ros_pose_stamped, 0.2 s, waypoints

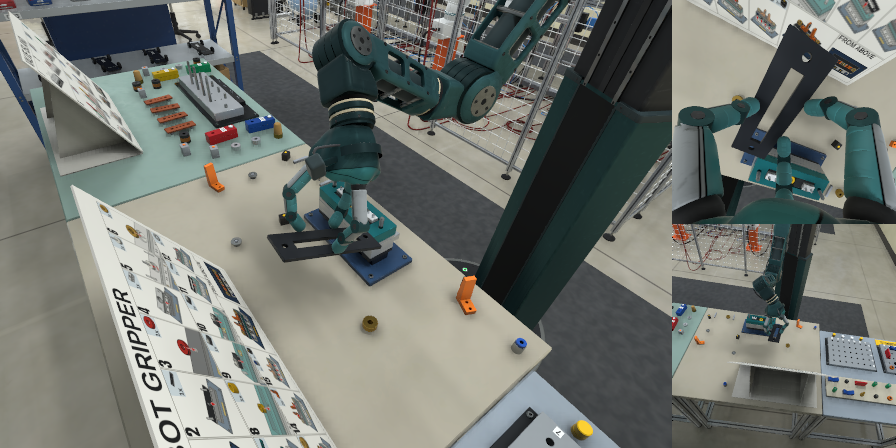R 542 264 170, 28 20 -94, 40 -91 -7, 58, tips 0 -41 150, 31 18 149, -31 18 149. Base. Camera 595 658 551, -13 -72 -68, -99 14 4
pose: {position: {x: 0.5422, y: 0.2645, z: 0.1704}, orientation: {x: -0.966, y: -0.194, z: -0.158, w: 0.070}}
gripper: {position: 0.0578}
thumb: {thumb_x: 0.0000, thumb_y: -0.0406, thumb_z: 0.1497}
index: {index_x: 0.0307, index_y: 0.0177, index_z: 0.1494}
middle: {middle_x: -0.0308, middle_y: 0.0178, middle_z: 0.1493}
base: {forward: 0.0000, left: 0.0000, turn_left: 0.000}

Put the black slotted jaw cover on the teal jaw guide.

pose: {position: {x: 0.5327, y: 0.2388, z: 0.1665}, orientation: {x: -0.987, y: -0.092, z: -0.115, w: 0.064}}
gripper: {position: 0.0423}
thumb: {thumb_x: 0.0000, thumb_y: -0.0316, thumb_z: 0.1477}
index: {index_x: 0.0312, index_y: 0.0124, index_z: 0.1487}
middle: {middle_x: -0.0306, middle_y: 0.0117, middle_z: 0.1484}
base: {forward: -0.0001, left: 0.0000, turn_left: 0.000}
